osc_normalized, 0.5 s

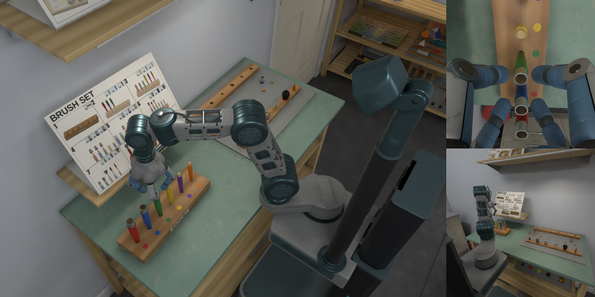R 497 355 212, 1 0 -100, -74 68 0, 44, tips 0 -32 157, 31 0 157, 0 32 158, -31 0 157. Base. Camera -86 751 1184, 39 -52 -76, -80 -60 0

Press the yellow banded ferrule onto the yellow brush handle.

[-0.037, -0.111, 0.011, -0.001, 0.001, -0.063, 0.44, 0.000, 0.000, 0.000, 0.000, 0.000, 0.000, 0.000, 0.000, 0.000, 0.000, 0.000, 0.000, 0.000, 0.000, 0.000]
